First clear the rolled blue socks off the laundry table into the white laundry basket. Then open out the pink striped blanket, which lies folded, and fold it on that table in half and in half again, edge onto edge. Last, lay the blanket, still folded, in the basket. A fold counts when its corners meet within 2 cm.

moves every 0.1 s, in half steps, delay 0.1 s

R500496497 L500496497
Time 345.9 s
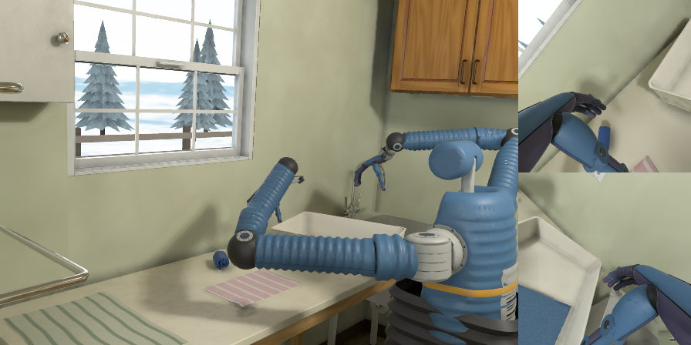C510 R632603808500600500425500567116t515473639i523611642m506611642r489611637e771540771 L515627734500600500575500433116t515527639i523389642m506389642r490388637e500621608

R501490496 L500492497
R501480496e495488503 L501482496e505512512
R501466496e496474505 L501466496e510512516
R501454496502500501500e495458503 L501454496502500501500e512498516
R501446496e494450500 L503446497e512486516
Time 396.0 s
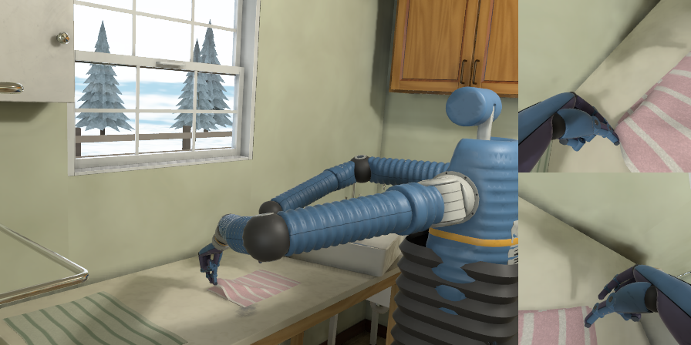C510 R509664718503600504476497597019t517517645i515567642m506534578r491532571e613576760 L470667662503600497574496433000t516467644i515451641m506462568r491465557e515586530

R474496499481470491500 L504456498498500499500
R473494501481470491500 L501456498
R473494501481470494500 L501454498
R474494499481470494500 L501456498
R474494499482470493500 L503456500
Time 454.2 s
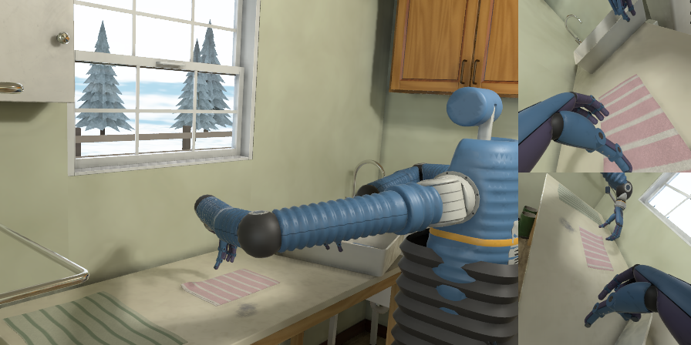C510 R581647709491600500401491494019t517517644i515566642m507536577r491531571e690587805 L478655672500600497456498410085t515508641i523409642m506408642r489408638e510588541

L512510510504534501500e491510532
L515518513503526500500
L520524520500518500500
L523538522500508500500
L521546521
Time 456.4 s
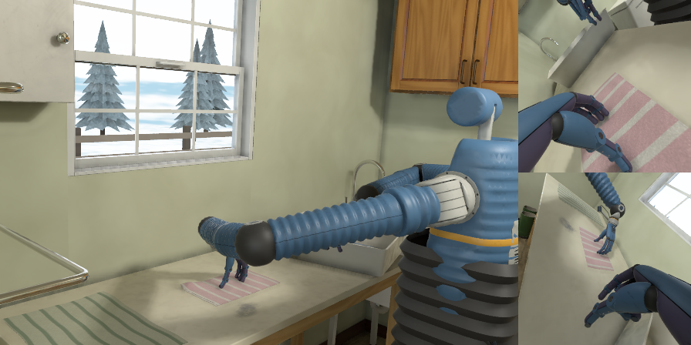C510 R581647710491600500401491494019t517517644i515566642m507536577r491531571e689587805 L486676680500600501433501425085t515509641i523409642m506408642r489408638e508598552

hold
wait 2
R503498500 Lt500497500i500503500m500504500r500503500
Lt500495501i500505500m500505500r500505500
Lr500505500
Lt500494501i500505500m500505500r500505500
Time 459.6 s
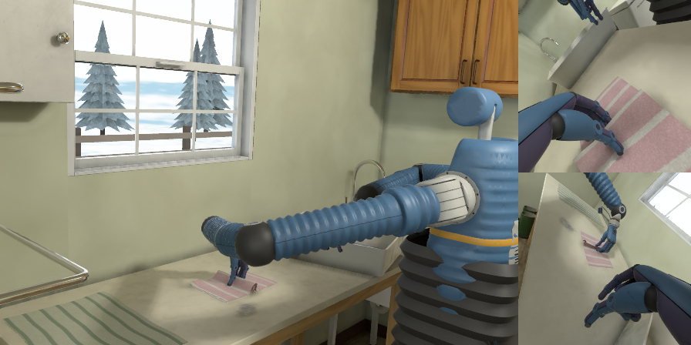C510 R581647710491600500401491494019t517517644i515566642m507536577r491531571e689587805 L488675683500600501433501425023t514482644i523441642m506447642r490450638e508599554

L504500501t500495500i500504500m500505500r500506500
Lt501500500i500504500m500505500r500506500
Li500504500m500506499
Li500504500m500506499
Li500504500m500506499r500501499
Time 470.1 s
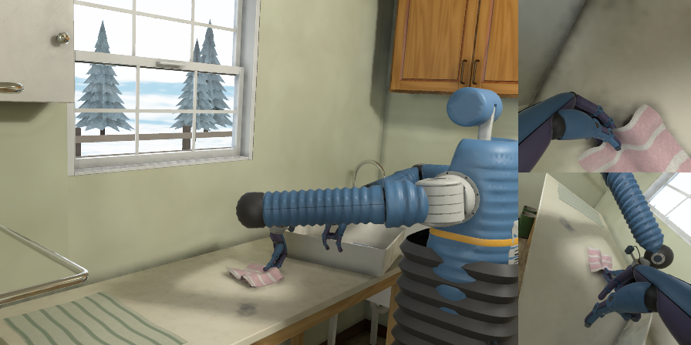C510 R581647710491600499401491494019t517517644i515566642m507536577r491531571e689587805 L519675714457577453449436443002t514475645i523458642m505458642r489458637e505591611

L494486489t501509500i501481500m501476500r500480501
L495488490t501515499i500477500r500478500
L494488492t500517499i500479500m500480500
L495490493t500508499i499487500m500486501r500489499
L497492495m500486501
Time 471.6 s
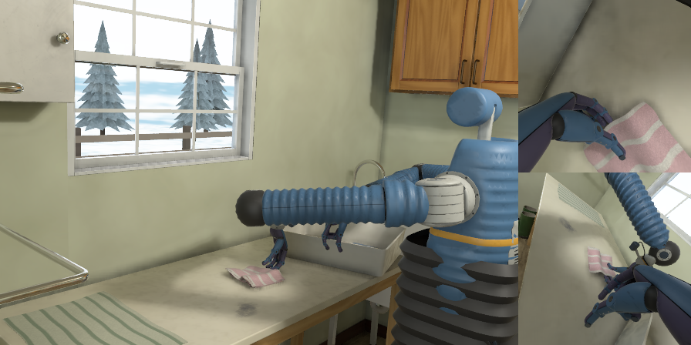C510 R581647710491600499401491494019t517517644i515566642m507536577r491531571e689587805 L520670715457577453449436443048t515489644i523429642m506423643r489428637e505589612

L518454516505500497500e501484511
L509440505508500494500
L501430496507500492500
L492434488505500494500
L491446487504500495500
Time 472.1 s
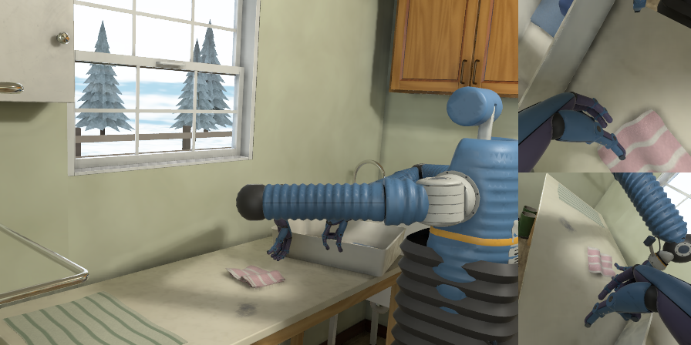C510 R581647710491600499401491495019t517517644i515566642m507536577r491531571e689587805 L524659719460580456447440440045t515489644i523429642m506428642r489428637e505584612

L492468491
L498486496
hold
hold
hold
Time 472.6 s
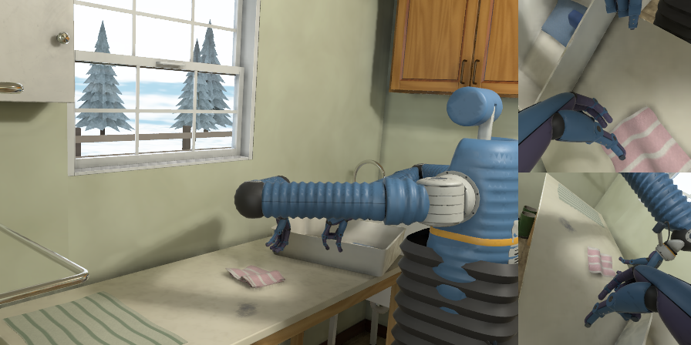C510 R581647710491600499401491495019t517517644i515566642m507536577r491531571e689587805 L522652717461582457445443439045t515489644i523429642m506428642r489428637e504582609

L496500486508502494500
L491504471513506488500
L481510455519508482500e493524423
L478512449522510477500e495526408
L476512445525510474500e499532401
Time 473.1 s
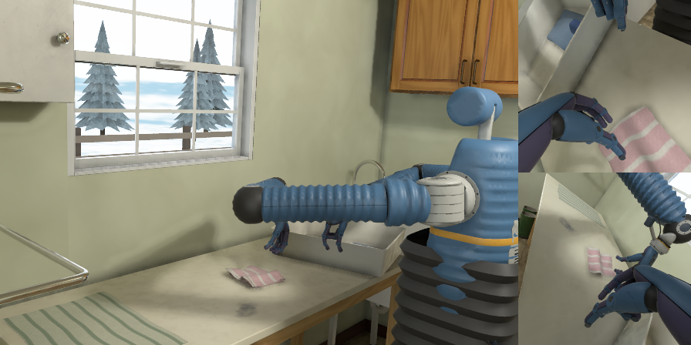C510 R581647710491600499401491494019t517517644i515566642m507536577r491531571e689587805 L520653713467588466439452437045t515489644i523429642m506428642r489428637e503585598

L476516445525512474500e503536402
L478518449524510476500e507532413
L481520457521510476500
L483534462518508479500
L486548464516506482500
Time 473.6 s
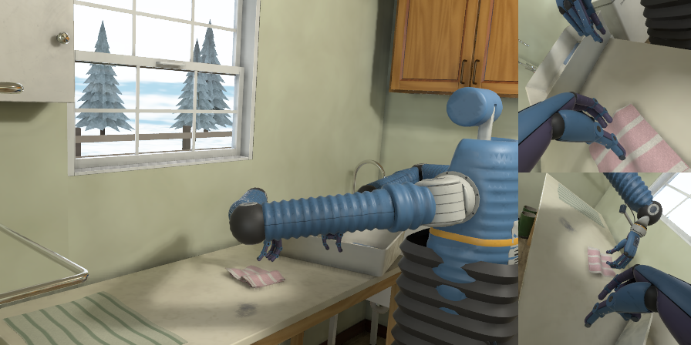C510 R581647709491600500401491495019t517517644i515566642m507536577r491531571e689587805 L516658702483598487426479436045t515489644i523429642m506428642r489428637e503592573

L491548471510504485500
L497536482505504491500
L505528488503502497500
L508524491
L509520489
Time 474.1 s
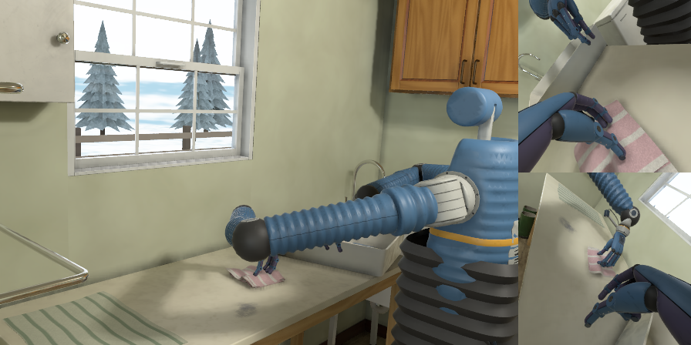C510 R581647709491600500401491494019t517517644i515566642m507536577r491531571e689587805 L513669695496600497421495439045t515489644i523429642m506428642r489428637e506600564

L512514489
L509506492
L504498498
L502476501499498502500
L505454504496498505500e493476508
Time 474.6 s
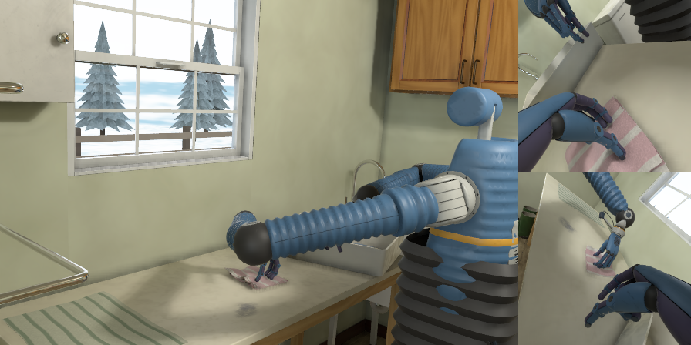C510 R581647709491600500401491494019t517517644i515566642m507536577r491531571e689587805 L515674693496600498421496439045t515489644i523429642m506428642r489428637e507601563

L508448512493496508500
L512452523491496511500
L515464534486496517500
L517472541480496523500
L519476548478496526500
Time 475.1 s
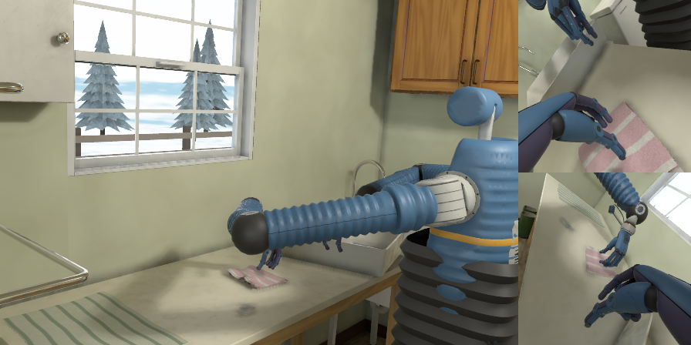C510 R581647709491600500401491495019t517517644i515566642m507536577r491531571e689587805 L516664697488599490424485437045t515489644i523429642m506428642r489428637e504595569

L521476552478494526500
L522476551481494525500e494470598
L520478547482496524500e498470594
L517482536486496519500
L513488525490498512500
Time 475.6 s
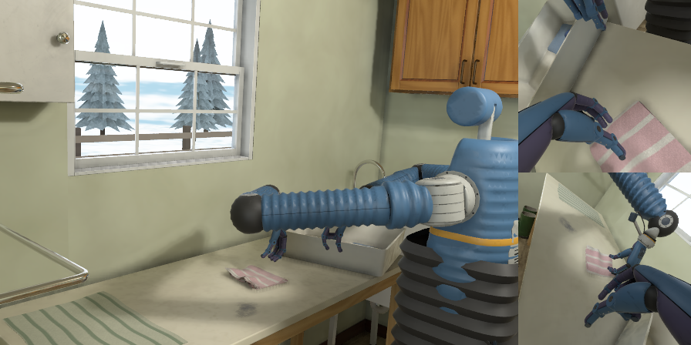C510 R581647710491600499401491494019t517517644i515566642m507536577r491531571e689587805 L519658708468590471433457439045t515489644i523429642m506428642r489428637e502587592

L506492511495498506500
hold
hold
hold
L494498489505502494500
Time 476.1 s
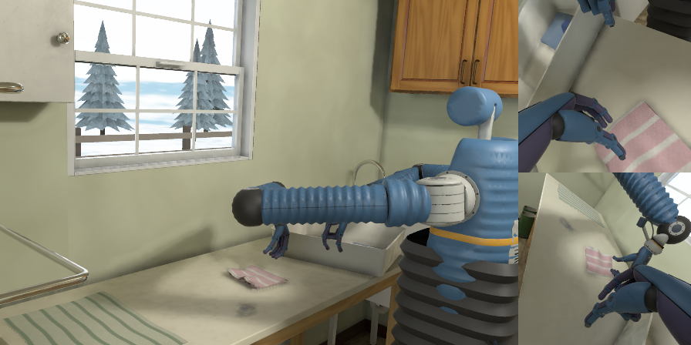C510 R581647710491600499401491495019t517517644i515566642m507536577r491531571e689587805 L520657712463587466437450440045t515489644i523429642m506428642r489428637e503586599

L484498476510502488500
L473498461517500483500
L467496453522500477500
L462498449522502474500
L462498449522502474500e508522412
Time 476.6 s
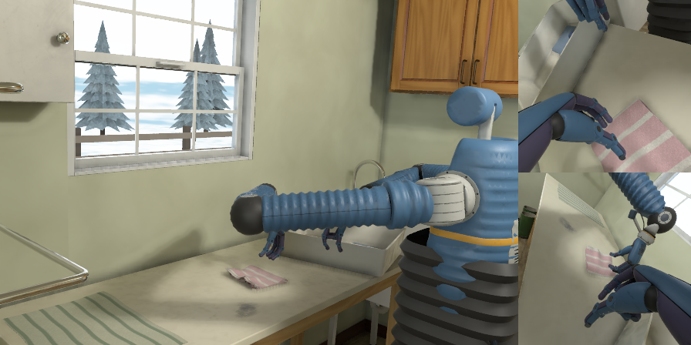C510 R581647710491600499401491495019t517517644i515566642m507536577r491531571e689587805 L516657705474594477431465436045t515489644i523429642m506428642r489428637e502589584

L464500450522502474500e510518418
L465502451525500474500
L466504454525500474500
L467506453522500474500
L464512447522502474500
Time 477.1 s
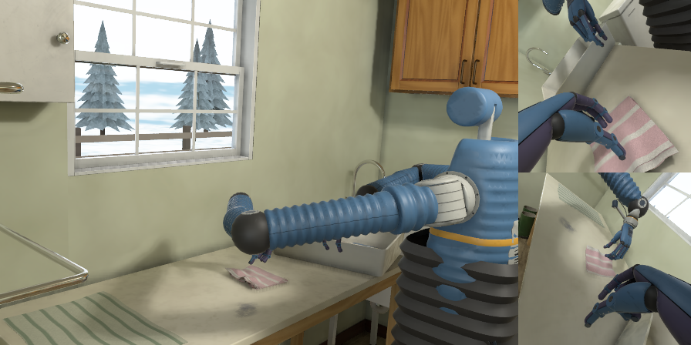C510 R581647709491600499401491494019t517517644i515566642m507536577r491531571e689587805 L508658695495600496426493433045t515489644i523429642m506428642r489428637e506595561

L460518442522502474500
L463522444522502474500e519526453
L468524451520502477500e516522466
L476520463516502482500
L485514474512500486500
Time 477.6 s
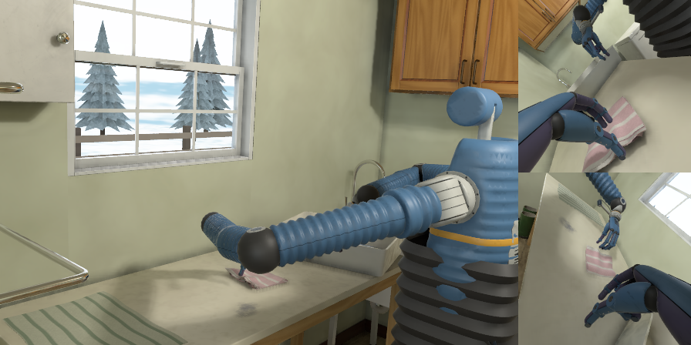C510 R581647709491600500401491494019t517517644i515566642m507536577r491531571e689587805 L498664680520596518427527437045t515489644i523429642m506428642r489428637e511601546

L493506486
L498498496501500498500
hold
hold
hold
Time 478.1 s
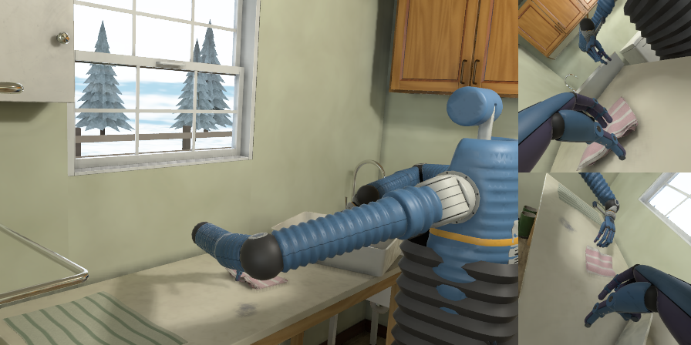C510 R581647710491600499401491494019t517517644i515566642m507536577r491531571e690587805 L496666677526594523429535438045t515489644i523429642m506428642r489428637e512603544

hold
hold
L506496502
hold
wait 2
L507494522495500506500t500504499i500496500m500496500r500496500
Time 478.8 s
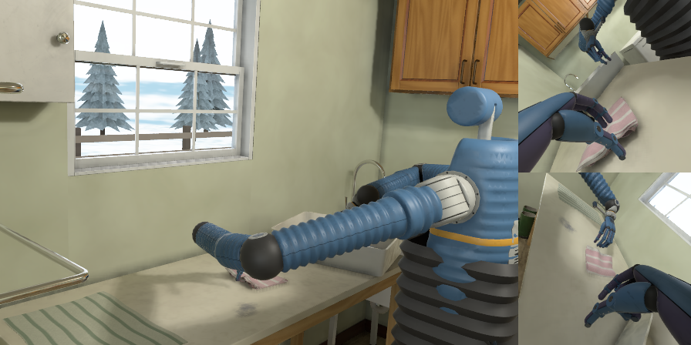C510 R581647710491600500401491495019t517517644i515566642m507536577r491531571e690587805 L496666678526594523429535438045t515489644i523429642m506428642r489428637e512603544

L512492550490500512500t500507499i500493500m500493500r500493500
L518488579484500518500t500509499i500491500m500491500r500491500e476494577
L519488591480500523500t500508499e473486593
L521490589479500524500e474482597
L518496577482500524500
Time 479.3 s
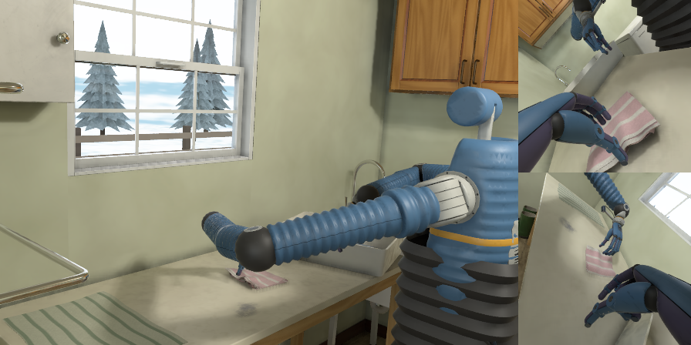C510 R581647710492600500401491494019t517517644i515566642m507536577r491531571e690587805 L498665691515598513426519436063t515497643i523420642m506420642r489419637e508602558

L517510560487500518500
L516524546492500512500
L517534533493500508500
L516534524495500506500
L511528512
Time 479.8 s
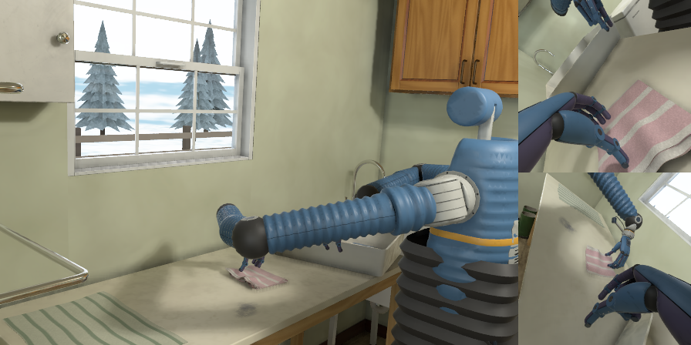C510 R581647709491600500401491494019t517517644i515566642m507536577r491531571e689587805 L501670706501600501425501434065t515499643i523419642m506419642r489418637e505601575

L505520507
L498508509
L493500515e499500523
L489498519
L489498519
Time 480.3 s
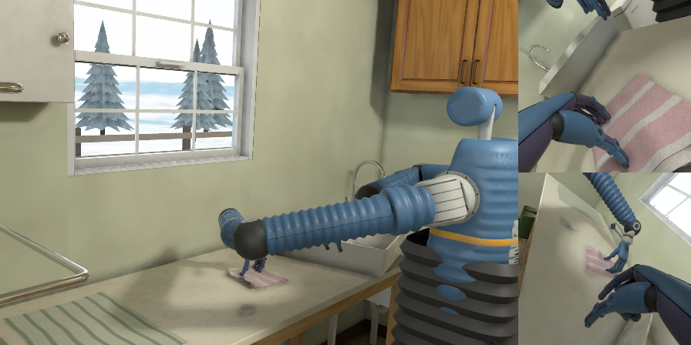C510 R581647709491600500401491495019t517517644i515566642m507536577r491531571e689587805 L501675709499600500425499434066t515499643i523419642m506419642r489418637e505603579

L490498521t499499500
L490496521
L489498519i500499500
L490498518
L495496512
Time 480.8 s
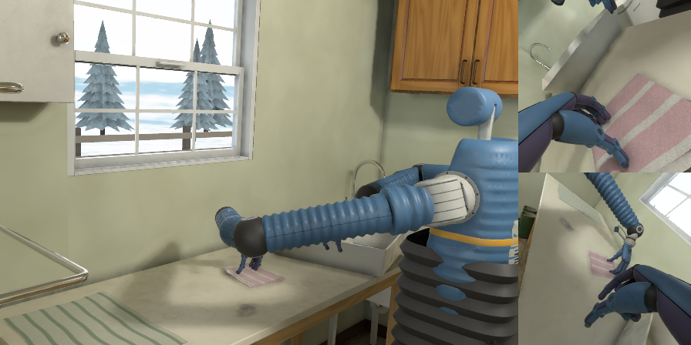C510 R581647710491600500401491494019t517517644i515566642m507536577r491531571e689587805 L498675714500600500425499434065t515499643i523419642m506419642r489418637e505603585

L499492504
L503476500499500504500
L506458500496500507500
L513446503492500509500e493466515
L522448506491500511500e492462522
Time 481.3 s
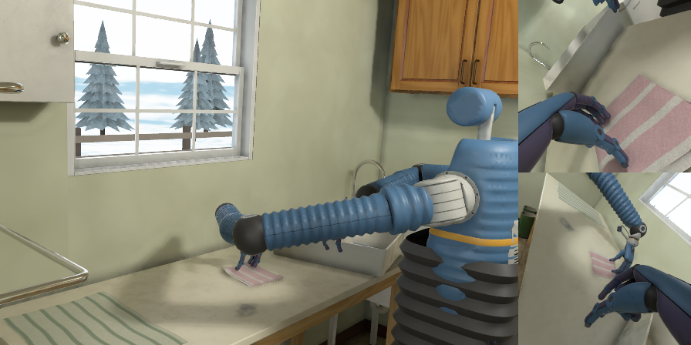C510 R581647710491600500401491495019t517517644i515566642m507536577r491531571e689587805 L497671716497600498425497434065t515498643i523418642m506419642r489418637e505601586

L533458510486500517500
L542470513482498521500
L551474515478498523500
L555474516479498524500
L555474516479498524500
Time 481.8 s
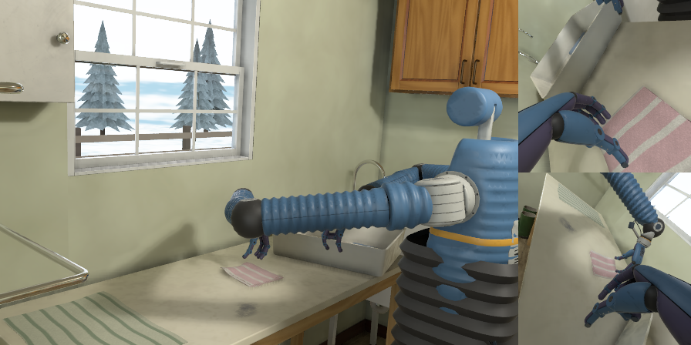C510 R581647710491600500401491494019t517517644i515566642m507536577r491531571e689587805 L504662718482597484427476436065t515498643i523418642m506419642r489418637e503591593

L551478515480498523500
L539482510484500518500e504474551
L526486507490500512500e503478537
L514492502
hold
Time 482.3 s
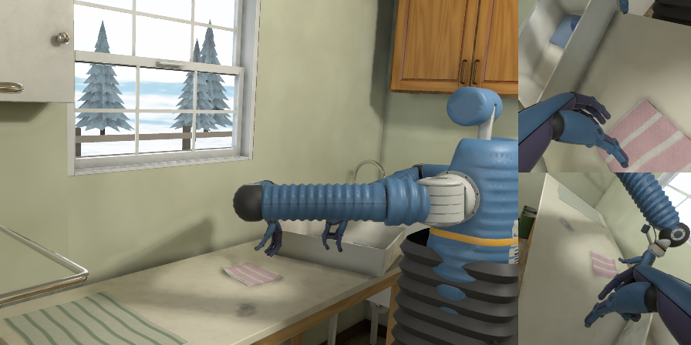C510 R581647710491600499401491494019t517517644i515566642m507536577r491531571e689587805 L514657720466589470434455440065t515498643i523418642m506419642r489418637e503583604

hold
hold
hold
hold
hold
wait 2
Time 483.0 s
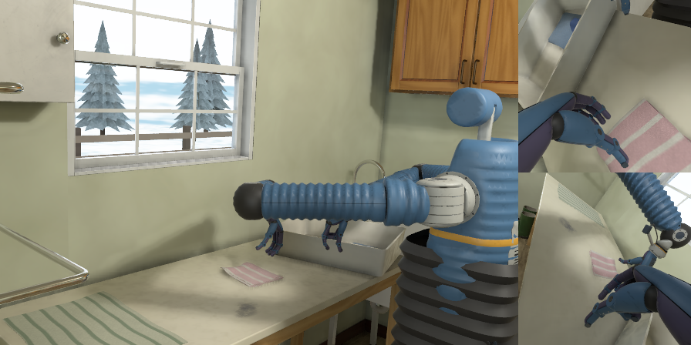C510 R581647710491600499401491495019t517517644i515566642m507536577r491531571e689587805 L515657721465589469435453440065t515498643i523418642m506419642r489418637e503582605

L498504496504500495500
L497512495510500488500
L495520493516502482500
L495524493520502477500
L492528493522500477500
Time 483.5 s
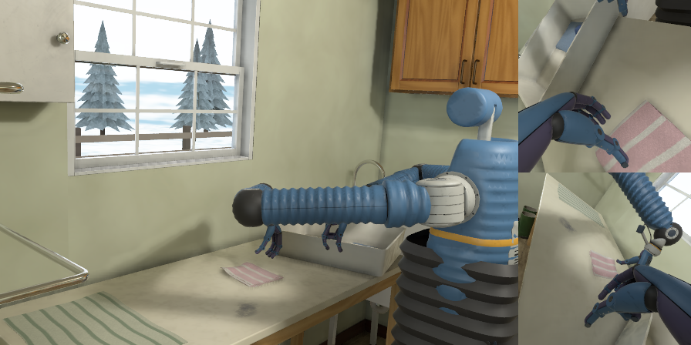C510 R581647710491600499401491494019t517517644i515566642m507536577r491531571e689587805 L515661720474594477430465438065t515498643i523418642m506419642r489418637e503586601

L492528493521500479500
L495528493517500480500
L498530496513502485500
L498534499510500488500e506530490
L500534497509500489500
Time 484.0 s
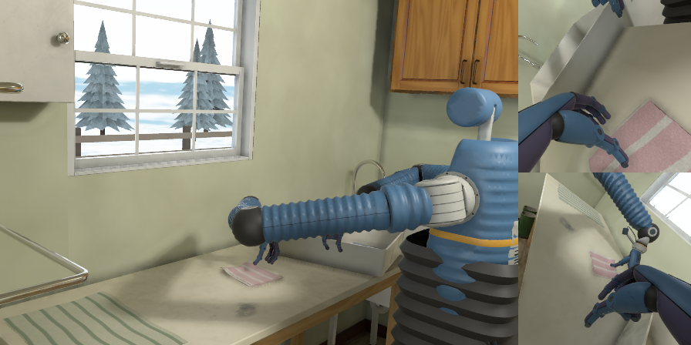C510 R581647710491600499401491495019t517517644i515566642m507536577r491531571e689587805 L514669720491599492426488434065t515498643i523418642m506419642r489418637e504598591

L501526498
L504522498
L503508500
hold
hold
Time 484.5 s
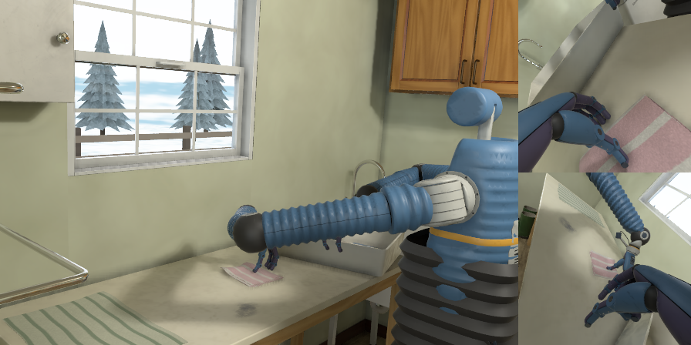C510 R581647710491600499401491494019t517517644i515566642m507536577r491531571e689587805 L514675720494600495425493434065t515498643i523418642m506419642r489418637e505602589

L497498497503500500500t500496500i500504500m500503500r500503500
L494498495t500495501i500505500m500505500r500505500
L495498493500500500500t500495500
L497498495t500495500i500505500m500505500r500505500
L497496495t500495500i500505500m500505500r500505500
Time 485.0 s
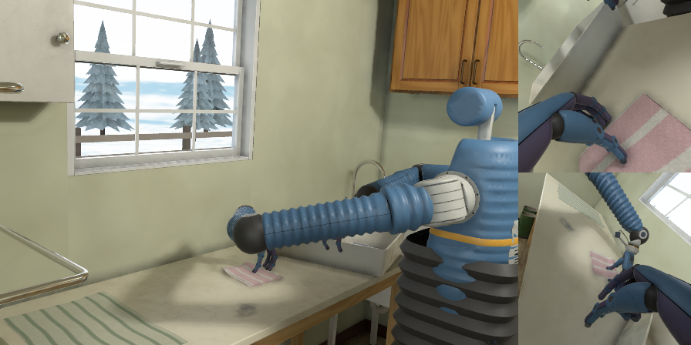C510 R581647710491600500401491495019t517517644i515566642m507536577r491531571e689587805 L513676719495600496425493434055t515493644i523423642m506424642r489423637e505602588

L497496495t500495500m500505500r500505500
L498496496t500495500i500505500m500505500r500505500
L498498496t500495500i500504500m500505500r500505500
L498498496t500495500i500504500m500505500r500505500
L497496495t500495500i500505500m500505500r500505500
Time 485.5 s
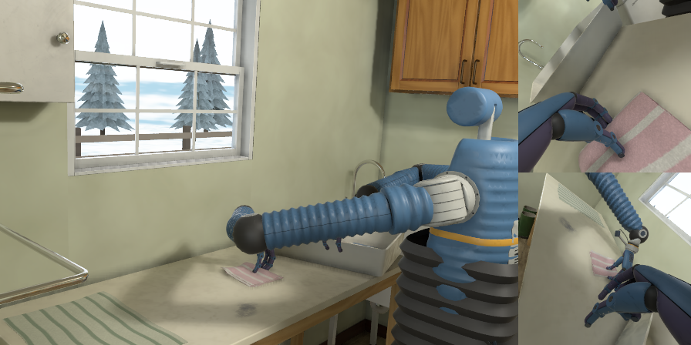C510 R581647710491600499401491494019t517517644i515566642m507536577r491531571e689587805 L511675718495600496425493434041t515485644i523429642m506430642r489430637e505602587

L498496493t500495500m500505500r500505500
L497498495t500495500i500505500m500505500r500505500
L497498495t500495500i500505500m500505500r500505500
L497498495t500495500i500505500m500506500r500505500
L497498495t500495500i500505500m500506500r500505500
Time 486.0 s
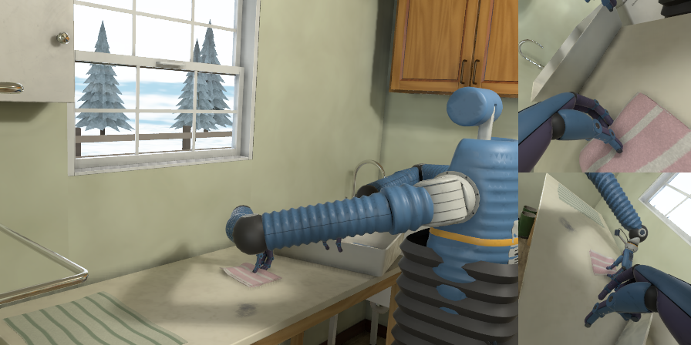C510 R581647710491600499401491494019t517517644i515566642m507536577r491531571e689587805 L510675717495600496425493434027t515478644i523436642m506436643r489439637e505602586

L497496495t500495500i500505500m500506499r500505500
L497496495t500495500i500505500m500507499r500505500
L497496495501500498500t500495500i500506500m500506499r500505500
Lt500495500i500506500m500505500r500505500
L500496497i500506500m500505500r500505500
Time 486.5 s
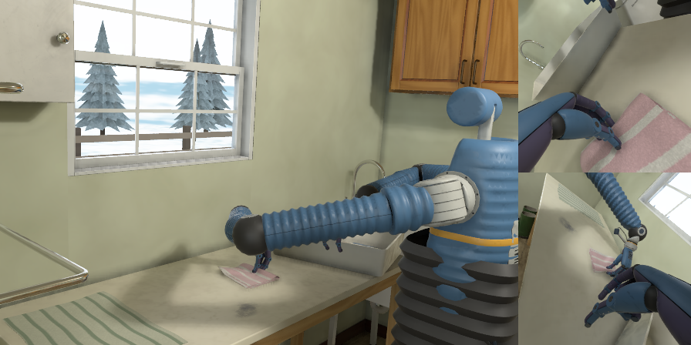C510 R581647710491600499401491494019t517517644i515566642m507536577r491531571e689587805 L509675715495600496425494434015t515474644i524443643m506444642r489447637e505602585

Lt500495500i499507500m500506500r500505500
Li499507499m500506499r500505500
Lt500496499i499507499m500506499r500505500
Lt500496499i500507499m500506499r500505500
Lt500495500i500506500m500505500r500505500
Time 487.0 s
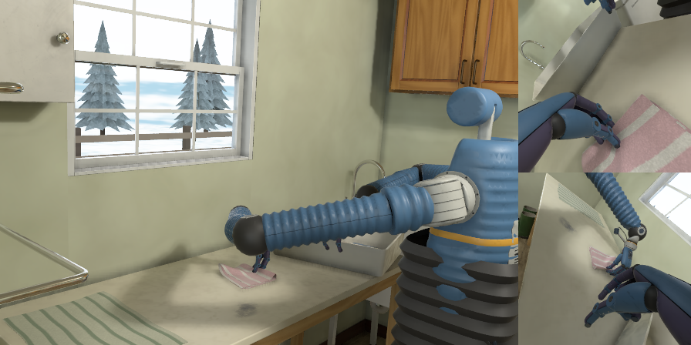C510 R581647710491600499401491494019t517517644i515566642m507536577r491531571e689587805 L508675715496600497425494434004t515470644i523451643m506451642r489454637e505602584

Lt500495499i500507499m500505500
Lt500499500m500506500
Lt501492500i498506497m500502498
Lt501484499i497509495m500504497
Lt501477498i496512494m499505496
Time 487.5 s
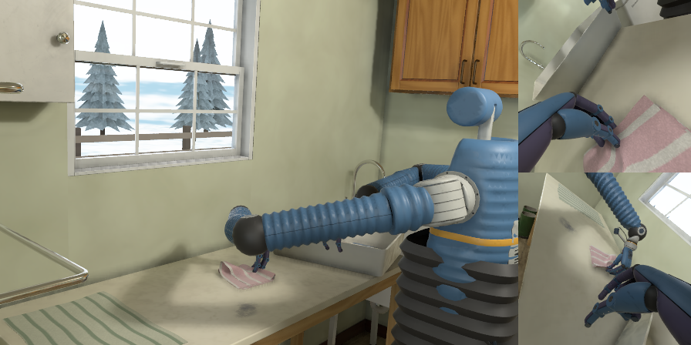C510 R581647710491600499401491494019t517517644i515566642m507536577r491531571e689587805 L508675715495600497425494434001t515470644i524454643m506455643r489459637e505602584

hold
hold
hold
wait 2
L500498497497500503500t502480498i496511495m500505497r500499500
L495500493495500506500t501492500i498501497m501496499r500490501
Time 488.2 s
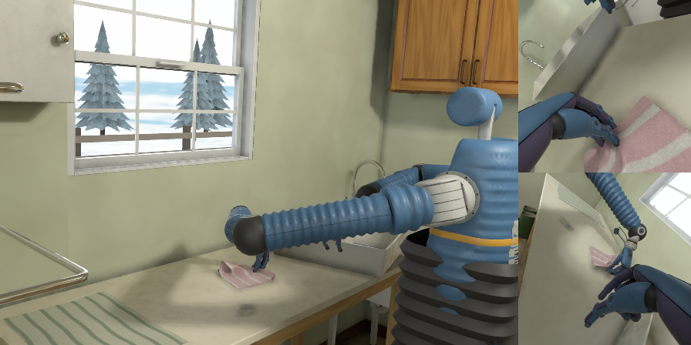C510 R581647710491600499401491494019t517517644i515566642m507536577r491531571e689587805 L508675715495600496425494434000t515468644i524454643m505454643r489458637e505602584

L494500492495500506500t500510501i500484500m500487499r500476502
L494500492t500520500i501476500m500481500r500473500
L495498493t500524499i500480499m500485499
L495498493t500520498i499488499m500486500r500491499
L497498495t501509499
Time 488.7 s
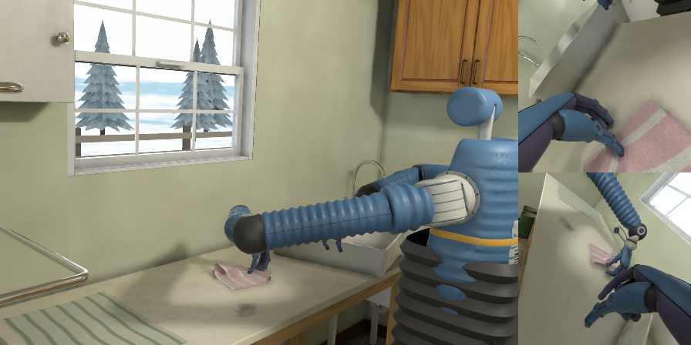C510 R581647710491600499401491494019t517517644i515566642m507536577r491531571e689587805 L506675713492599494426490434039t515487644i523431642m506435642r489430638e505601584

L498498496t500501500i500499500m500495501e499494504
L498498496t500497500e499494504
L497498495e500500503
L497498495501500498500e502508501
L497498495
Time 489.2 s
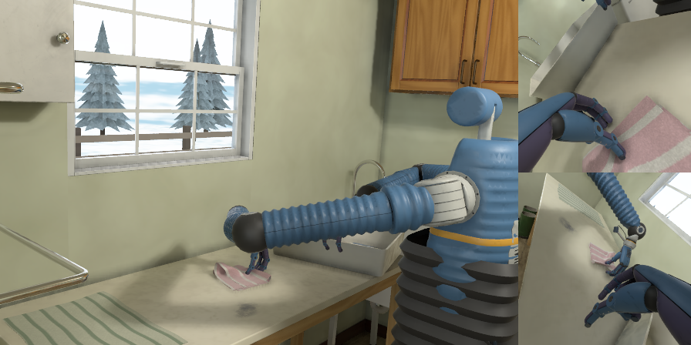C510 R581647710491600499401491494019t517517644i515566642m507536577r491531571e689587805 L505676712492600494425490434045t515488644i523429642m506429642r489429638e504600584

L497498495
L497498495
L498498496i500500501
L500498497
Lt500502500
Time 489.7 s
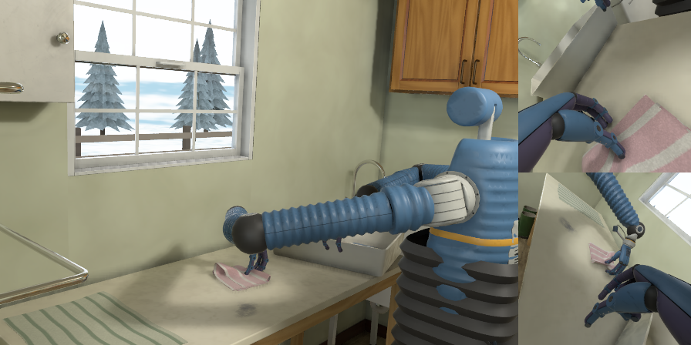C510 R581647710491600500401491494019t517517644i515566642m507536577r491531571e689587805 L504675711493600494425491434044t515487644i523429642m506429642r489429638e504600582

Li500501500
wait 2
L501480498t500502500i500499500m500498500r500498500
L500462497t500506499i500494500m500495500r500494500
L498450496t500508499i500491500m500492500r500491500
L496448489t500510499i500489500m500490500r500490500
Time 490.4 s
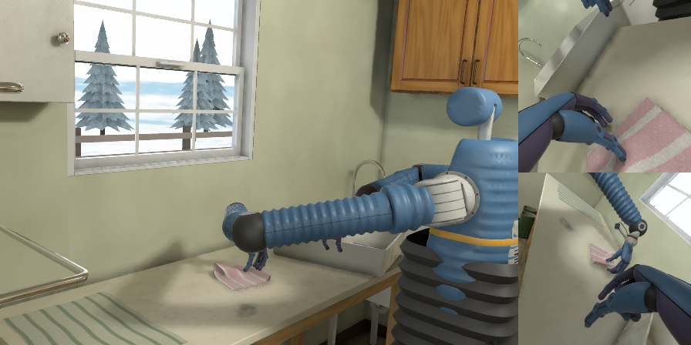C510 R581647710491600499401491494019t517517644i515566642m507536577r491531571e689587805 L504672711493600494425491434049t515491644i523427643m506427642r489426638e504599582

L488446474496500505500t500511499i500489500m500489500r500489500
L480444459492502509500t500511498i500489500m500489500r500489500e494464482
L474442451491502511500t500509498i500492500m500491500r500491500e495460475
L472444450492502509500e497464473
L479454458493502508500
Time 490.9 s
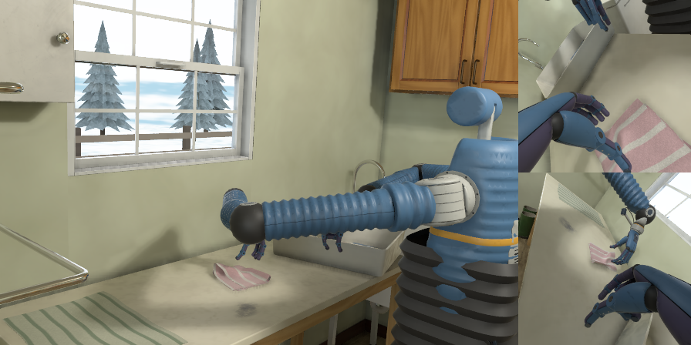C510 R581647710491600500401491494019t517517644i515566642m507536577r491531571e689587805 L498657701487599490425483435083t515507642i523410643m506410642r489409638e503591575

L487468473496502505500
L493480486
L498490496497500500500
L503496500
hold
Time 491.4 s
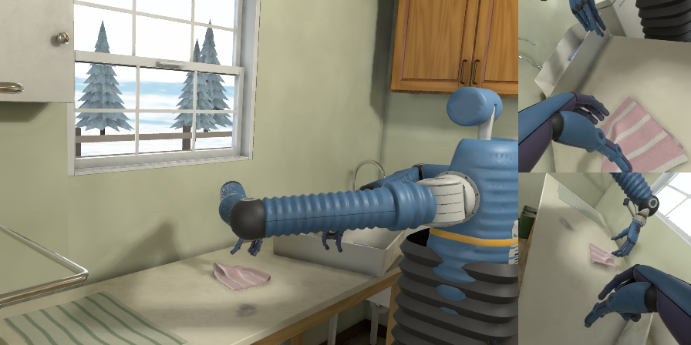C510 R581647710491600500401491494019t517517644i515566642m507536577r491531571e689587805 L495652696484598487425480437085t515509641i523409643m506408642r489408638e503587571

hold
hold
hold
L503494503
hold
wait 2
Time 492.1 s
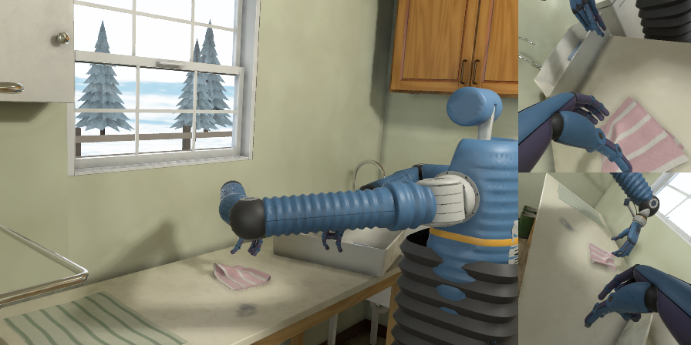C510 R581647710491600500401491494019t517517644i515566642m507536577r491531571e689587805 L495652696484598487425480437085t515509641i523409643m506408642r489408638e503587571

L502514486505502494500t500503503i500496500m500496500r501496500
L501534469512504486500t500508500i500492500m500493500r501493500
L498552453518506479500t501505500
L496558449521506476500t500507497
L497558461516504482500e513534464
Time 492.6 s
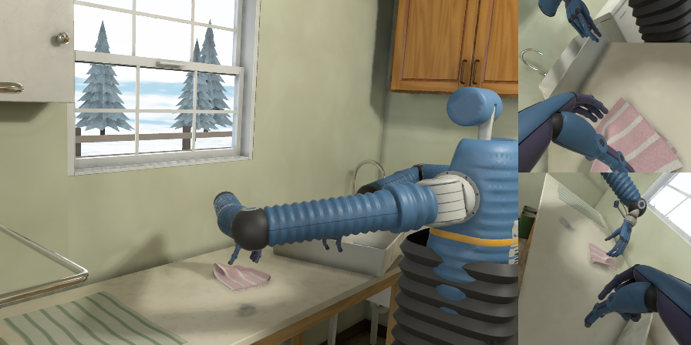C510 R581647710491600499401491495019t517517644i515566642m507536577r491531571e689587805 L495660690495600497422494438098t515515642i523402643m506402642r490401638e505592564

L500550476509504489500
L502544491504502495500t500500499
L503542497
L504532498
L503522500500500500500
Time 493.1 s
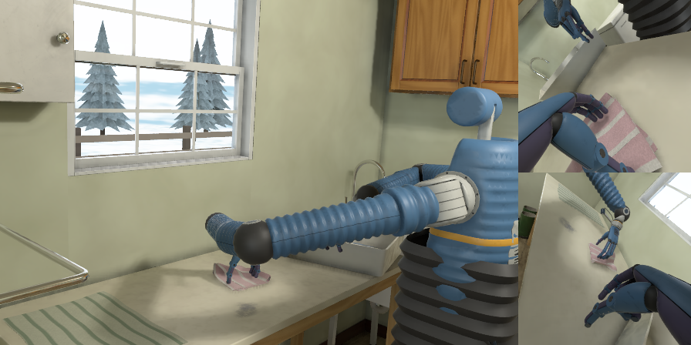C510 R581647710491600499401491494019t517517644i515566642m507536577r491531571e690587805 L495673686503600503420504440100t515516641i523401643m506402642r490401638e507599558

L503510500
hold
hold
hold
L498502496t500496500i500502500m500503500r500503500
L497502495t500495503i500506500m500507500r500506500
